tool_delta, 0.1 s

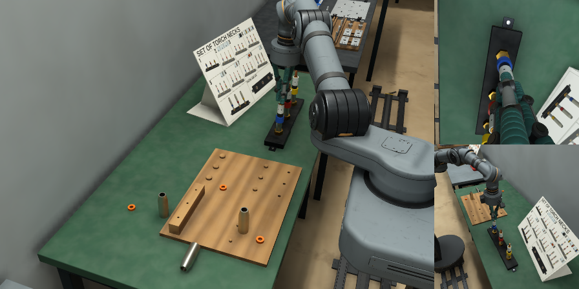R 218 727 1297, 0 100 0, -84 0 -55, 9. Base. Camera 892, 0 58 82, 100 0 0

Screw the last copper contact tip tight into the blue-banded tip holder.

R500500501500500543510 B500500500
